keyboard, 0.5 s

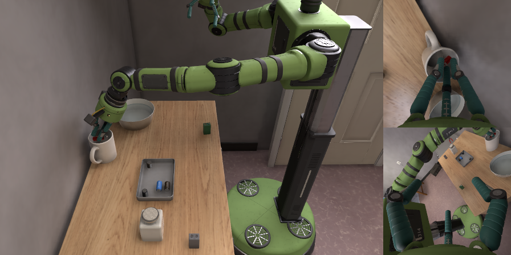R 46 339 1034, -11 45 -88, -98 11 18, 102. L -305 610 714, -50 87 -5, -87 -50 -2, 16. Camera 715, 0 63 77, 100 0 0

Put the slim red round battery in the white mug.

L> d1 f14 s1 x6
